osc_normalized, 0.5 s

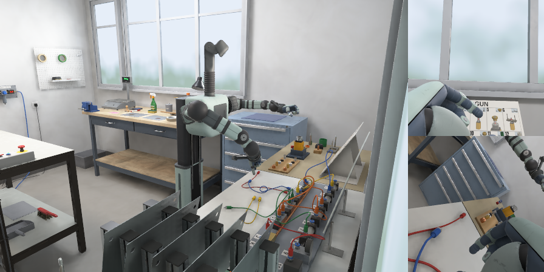R 432 -165 109, 1 22 -98, -28 94 21, 16, tips 12 19 104, 13 60 105, 6 36 63, -8 34 56. L 448 383 315, 55 -72 -41, -82 -36 -45, 16, tips 13 -19 104, 13 -60 105, 5 -36 62, -8 -33 56. Base. Camera 983 -1405 632, -55 80 -25, 82 57 -1

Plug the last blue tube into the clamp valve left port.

[-0.102, 0.051, -0.043, 0.086, 0.287, -0.473, 0.59, 0.000, 0.000, 0.000, 0.000, 0.000, 0.000, 0.000, 0.000, 0.000, 0.000, 0.000, 0.000, 0.000, 0.000, 0.000, 0.000, 0.000, 0.000, 0.59, 0.000, 0.000, 0.000, 0.000, 0.000, 0.000, 0.000, 0.000, 0.000, 0.000, 0.000, 0.000, 0.000, 0.000, 0.000]
